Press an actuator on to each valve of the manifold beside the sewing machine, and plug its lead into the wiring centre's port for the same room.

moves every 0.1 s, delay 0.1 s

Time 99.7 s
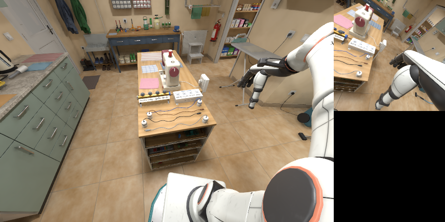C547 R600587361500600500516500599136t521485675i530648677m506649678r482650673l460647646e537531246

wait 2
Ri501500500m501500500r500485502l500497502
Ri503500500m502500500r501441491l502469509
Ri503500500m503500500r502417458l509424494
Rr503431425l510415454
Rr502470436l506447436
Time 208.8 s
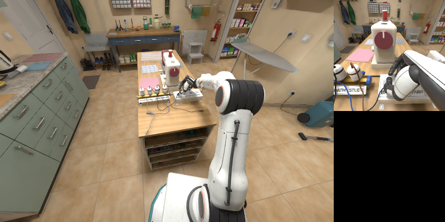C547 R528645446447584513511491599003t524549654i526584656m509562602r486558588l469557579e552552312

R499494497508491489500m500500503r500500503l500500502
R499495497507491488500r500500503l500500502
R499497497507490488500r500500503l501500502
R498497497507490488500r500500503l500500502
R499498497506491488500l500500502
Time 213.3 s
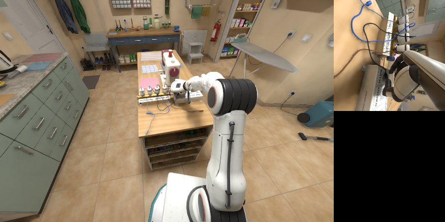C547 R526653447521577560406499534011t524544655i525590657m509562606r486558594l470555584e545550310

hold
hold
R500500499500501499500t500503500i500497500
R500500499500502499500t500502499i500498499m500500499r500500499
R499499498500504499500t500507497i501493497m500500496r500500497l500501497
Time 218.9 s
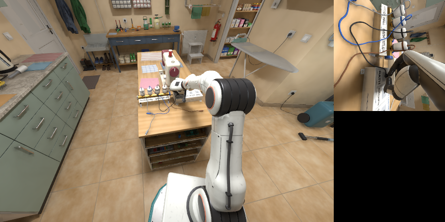C547 R527651446529582550413500550000t525553654i526578657m510562596r486559585l470557577e543549309

R503490501495506500500
R503492500495506500500t500502499l500500501
R505493498495507500500
R506495497496508499500
R505496497496509498500
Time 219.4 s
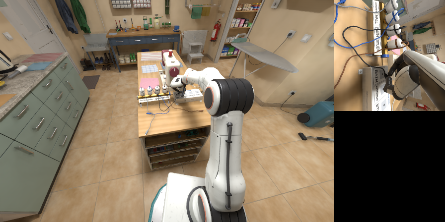C547 R529648446533586539419504558000t524553654i526578657m510562596r486559585l469557578e542549309

R506498497496510498500
R507499497496510497500
R507499496497510497500i500498499
R507498497498511496500i501497499
R507498496499511496500t501503499m500500499r500500499l501500499
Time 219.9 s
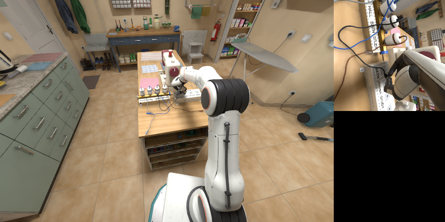C547 R533648444543587525433512573000t524553654i526578657m510562596r486559585l469557578e540550310

R506498497500511496500t500502499
R506499496501511495500t500502500i500498499m500500498
R500499499500499500500r500500499l500500499
hold
hold
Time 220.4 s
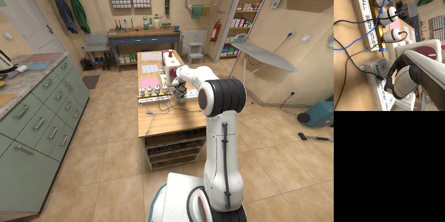C547 R535648443549585519442515580000t525556654i527575656m510562594r486559585l470557577e538550310

Rt500501500i500498500
hold
Ri500498499
R502499498499500501500t500500499i500501499m499500501r500500501l501500501
R502499496497500502500t500495500i499508500m499500503r500498504l501498503
R501498495495499504500t500489502i498513501m500497507r500499507l501497505
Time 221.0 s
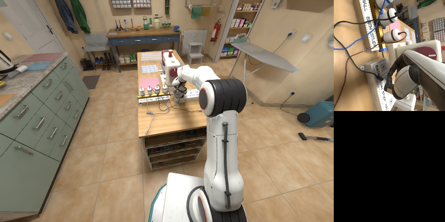C547 R535648443547586519440516579000t525555653i527575656m509562595r486559585l470557577e539550310

R501497493493498506500t500490501i498513501m500500510
R502497492491497509500r500501505
R502498493491497511500m500501503r500500503l500500502
R503501495491496512500t500499500m500500501
R503503497492495513500r500499501l500501502
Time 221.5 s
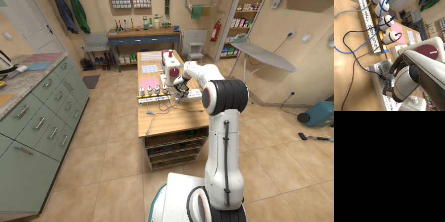C547 R535647439536593509435518574010t524545654i525590657m509562605r486558593l470554582e542552312

R504505499494494514500l500501502
R504506499495494515500
R504506499496495514500
R503506500498495513500
R503504500499496511500
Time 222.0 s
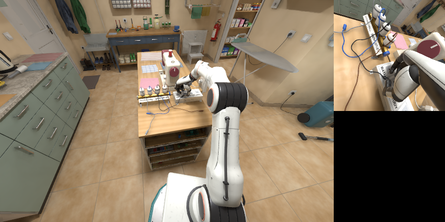C547 R535651438510599501424507564010t524544655i525590657m509561605r486557594l470555584e549559319

R503503499499498509500
R501501499499499506500
R501500499
hold
hold
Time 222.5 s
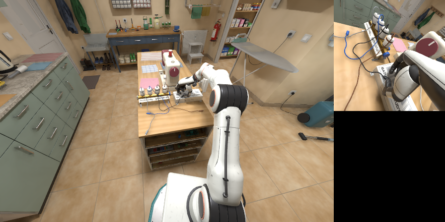C547 R535652438499600500421499561010t524544655i525590657m509561605r486557594l470555584e553563322

hold
R500501499
R500504499
R499505499
R499504499
R500503499
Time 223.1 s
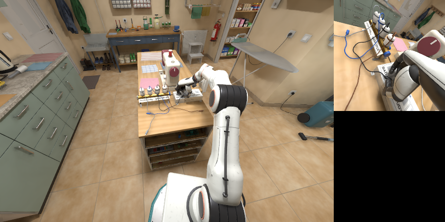C547 R535654438499600500421499561010t524544655i525590657m509561605r486557594l470555584e553563323

R501504499
R501504499
R501504498
R500503498
hold
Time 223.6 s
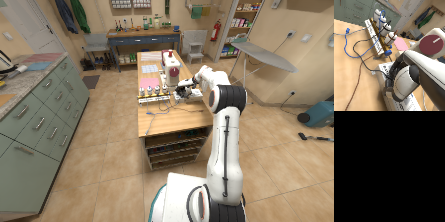C547 R535657438499600500421499561010t524544655i525590657m509561605r486557594l470555584e553564323

R500500499
R501501498
hold
R500499499
Ri500499500
hold
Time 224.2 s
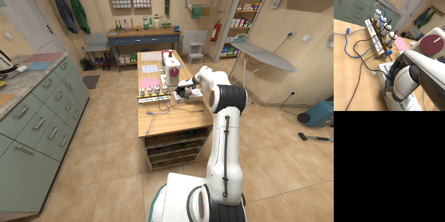C547 R534657438499600500421499561010t524544655i525589656m509561605r486557594l470555584e553564323

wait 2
R501499499
Rt500503500i500497500
Rt500505500i501495500
hold
Rt500503500i501495500
Rt500502500i500495500
Rt500502500i500495500
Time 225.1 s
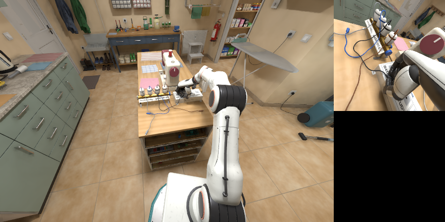C547 R534657438499600500421499561003t525549655i526584656m509561605r486557594l470555584e553564323

Rt500503500i500495500
Rt500499500i500499500
R501500498t500502498i500498498m500500498r500500498l501500498
Rm500500495r500500496l501501496
Rt500504499i500497499r500500496
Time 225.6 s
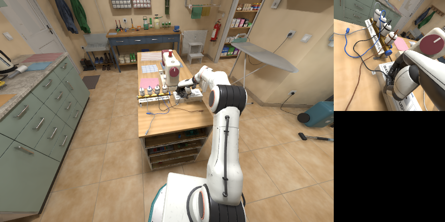C547 R534657438499600500421499561000t524550655i526580656m509561605r486557593l470555584e553564323

R500499499m500500495r500500496l500501496
Rm500500496r500500496l500501497
R500500499m500500496r500501496l500501497
Rm500501497r500501497l500501497
hold
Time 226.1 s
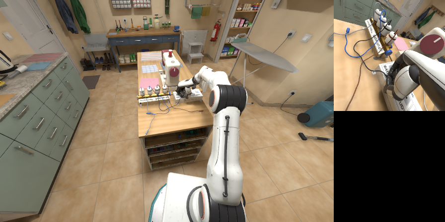C547 R534657438499600500421499561000t524551655i526579656m509562597r486557587l470557578e553564323

Rm500501498r500502498
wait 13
Rt501505498i501496498
Rt501508497i501493497m500500499r499500498l500501499
Rm500500497r499501497l500501498
Rt501508497i501493497m500501496l500501498
Rr500501497l500501498
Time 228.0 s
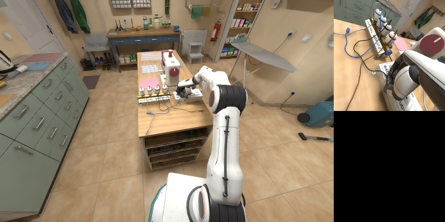C547 R534657438499600500421499561000t524551654i526579656m509563593r486560582l469559575e553564323

Rr500501498
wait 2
Rt502512495i502489495
Rt503515493i503487493
Ri503487493
Rm500500499
Ri501486493
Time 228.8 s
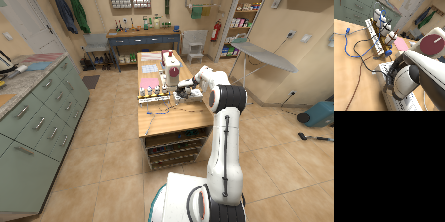C547 R534657438499600500421499561000t525552654i527578656m509564590r486561580l469560573e553564323

hold
hold
R500496499
R500493499
R500490499
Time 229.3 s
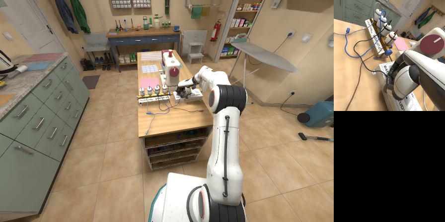C547 R534657438499600500421499561000t525552654i526578656m510564589r486561580l469560573e553564323

R500490499
R500493500
hold
R500499499
hold
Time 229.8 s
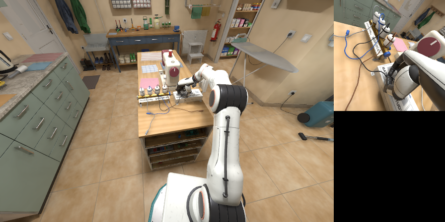C547 R534654438499600500421499561000t525552654i526578657m510564589r486561580l469560573e553563323

hold
hold
R501499497499502499500t502512495i502489494
R501499494497505498500t502510496i502490495
R500498491495507498500t502509496i502492495
R501498490494509498500t501508497
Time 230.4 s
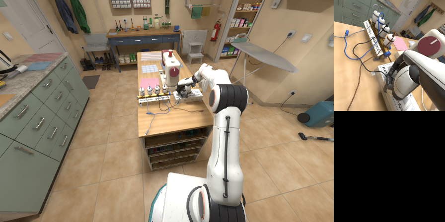C547 R534654437501600498423502564000t525552654i526578657m510564589r486561580l469560573e552562322

R501497490493512497500t501507497i501493496
R501497489492513496500
R501498487492514495500t501506497i501494497
R501497487493514495500
R502496487494514495500
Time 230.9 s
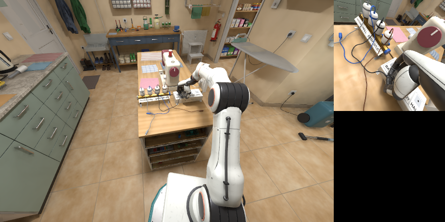C547 R535653431504599484440515579000t525552655i526578657m510564589r486561580l469560573e549558319

R502497487495515495500
R501497487496515495500
R502497487496514495500
R502499486496514495500
R501500487497515495500
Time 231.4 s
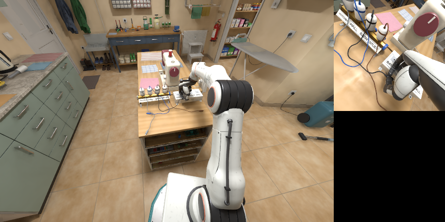C547 R536652424506596473466527590000t525552654i526578657m510564589r486561580l469560573e546553313

R500501486498515495500
R500501486498515495500
R500503485498515495500
R501503485499515495500
R501504484500514495500
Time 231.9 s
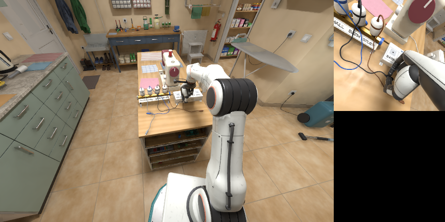C547 R536653417504594467496533594000t525552654i526578657m510564589r486561580l469560573e543548308

R501503484501514495500
R501504484502514495500
R500504484502513495500
R500505484503512495500
R500504485504512496500
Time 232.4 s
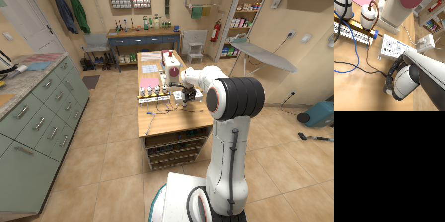C547 R537656409503595469522530593000t525552654i526578657m510564589r486561580l469560573e540544301

R499504483504512496500
R500504482504512496500
R499505483505511497500t501506498
R500505484506511497500
R500504484506510498500
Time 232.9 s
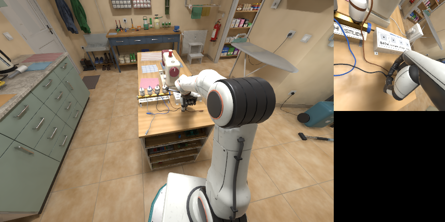C547 R537659401503597477547519586000t525552654i526578657m510564589r486561580l469560573e538540294

R500504484506509498500
R500504483506509499500
R499504484507509499500
R500506484507508500500
R501509485507507500500
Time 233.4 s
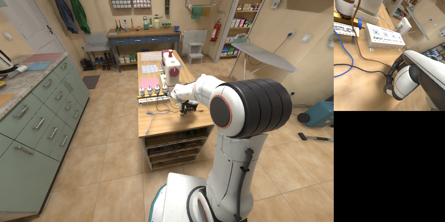C547 R536661393502599490562507578000t525552655i526578657m510564589r486561580l469560573e537537287

R502511486506506500500
R502512488505505501500
R502513492503503501500
R501514496501502500500
R500509498
